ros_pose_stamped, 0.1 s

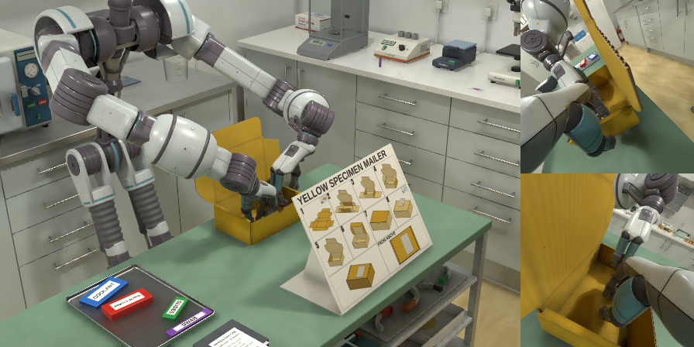R 677 -35 906, -18 2 -98, 1 100 2, 20, tips 22 38 153, 30 78 154, 6 79 155. L 668 107 928, 0 0 -100, 1 100 0, 28, tips 21 -34 153, 30 -82 154, 6 -83 154. Base. Camera 1962 -1328 1905, -63 65 -42, 72 69 -2
right_pose: {position: {x: 0.6766, y: -0.0348, z: 0.9059}, orientation: {x: -0.003, y: -0.996, z: -0.012, w: 0.093}}
right_gripper: {position: 0.0203}
right_thumb: {thumb_x: 0.0215, thumb_y: 0.0378, thumb_z: 0.1531}
right_index: {index_x: 0.0297, index_y: 0.0783, index_z: 0.1544}
right_middle: {middle_x: 0.0058, middle_y: 0.0787, middle_z: 0.1547}
left_pose: {position: {x: 0.6677, y: 0.1070, z: 0.9284}, orientation: {x: 0.005, y: 1.000, z: 0.000, w: 0.001}}
left_gripper: {position: 0.0281}
left_thumb: {thumb_x: 0.0210, thumb_y: -0.0339, thumb_z: 0.1526}
left_index: {index_x: 0.0300, index_y: -0.0822, index_z: 0.1545}
left_middle: {middle_x: 0.0058, middle_y: -0.0827, middle_z: 0.1541}
base: {forward: 0.0000, left: 0.0000, turn_left: 0.000}

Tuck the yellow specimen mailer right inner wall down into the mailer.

right_pose: {position: {x: 0.6769, y: -0.0350, z: 0.9010}, orientation: {x: -0.004, y: -0.995, z: -0.009, w: 0.096}}
right_gripper: {position: 0.0229}
right_thumb: {thumb_x: 0.0214, thumb_y: 0.0374, thumb_z: 0.1537}
right_index: {index_x: 0.0296, index_y: 0.0781, index_z: 0.1550}
right_middle: {middle_x: 0.0049, middle_y: 0.0838, middle_z: 0.1568}
left_pose: {position: {x: 0.6687, y: 0.1071, z: 0.9324}, orientation: {x: 0.005, y: 1.000, z: 0.000, w: 0.000}}
left_gripper: {position: 0.0349}
left_thumb: {thumb_x: 0.0210, thumb_y: -0.0289, thumb_z: 0.1526}
left_index: {index_x: 0.0300, index_y: -0.0862, index_z: 0.1545}
left_middle: {middle_x: 0.0058, middle_y: -0.0867, middle_z: 0.1541}
base: {forward: 0.0001, left: 0.0001, turn_left: 0.000}
